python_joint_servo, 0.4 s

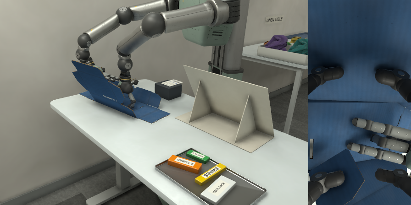R joints 81 13 -120 41 -61 57 -12, 578 -96 822, -37 53 -76, -60 49 63, 39, tips 0 -29 129, 23 101 130, 0 28 131, -23 100 131. L joints 84 4 -119 83 -59 -3 107, 483 -3 753, 1 -1 -100, -46 89 -1, 40, tips 0 30 129, 23 -102 130, 0 -28 130, -23 -101 130. Torso joints 746. Base. Camera 822 1363 1361, -32 -87 -38, -94 34 2
right.servo_j([1.420, 0.223, -2.093, 0.723, -1.073, 1.001, -0.210])
right.gripper.move(0.039)
right.move_thumb(0.000, -0.029, 0.129)
right.move_index(0.023, 0.101, 0.130)
right.move_middle(0.000, 0.028, 0.131)
right.move_ring(-0.023, 0.100, 0.131)
left.servo_j([1.460, 0.075, -2.081, 1.446, -1.034, -0.056, 1.861])
left.gripper.move(0.040)
left.move_thumb(0.000, 0.030, 0.129)
left.move_index(0.023, -0.102, 0.130)
left.move_middle(0.000, -0.028, 0.130)
left.move_ring(-0.023, -0.101, 0.130)
torso.move(0.746)
base.move(0.000, 0.000, 0.000)

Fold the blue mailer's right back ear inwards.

right.servo_j([1.416, 0.207, -2.107, 0.699, -1.064, 1.031, -0.210])
right.gripper.move(0.041)
right.move_thumb(0.000, -0.030, 0.130)
right.move_index(0.023, 0.103, 0.128)
right.move_middle(0.000, 0.029, 0.130)
right.move_ring(-0.023, 0.103, 0.128)
left.servo_j([1.438, 0.064, -2.096, 1.417, -1.021, -0.056, 1.845])
left.gripper.move(0.066)
left.move_thumb(0.000, 0.036, 0.133)
left.move_index(0.023, -0.104, 0.128)
left.move_middle(0.000, -0.047, 0.138)
left.move_ring(-0.023, -0.103, 0.128)
torso.move(0.744)
